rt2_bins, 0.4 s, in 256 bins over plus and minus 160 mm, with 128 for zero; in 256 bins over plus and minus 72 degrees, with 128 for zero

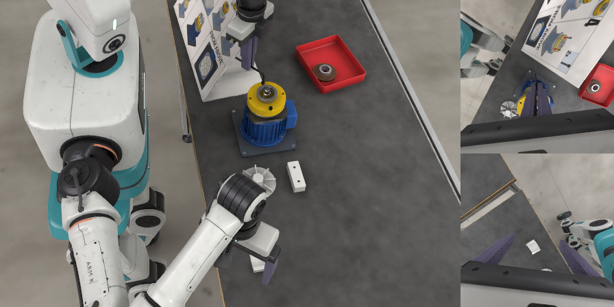R 320 -361 229, 0 0 -100, -83 55 0, 116. L 399 195 194, 0 0 -100, 68 73 0, 4. Base. Camera 256 -760 1212, 6 55 -83, 100 -9 1

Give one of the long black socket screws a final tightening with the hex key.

0 128 128 128 128 128 128 23 134 133 129 128 128 109 254 128 128 128
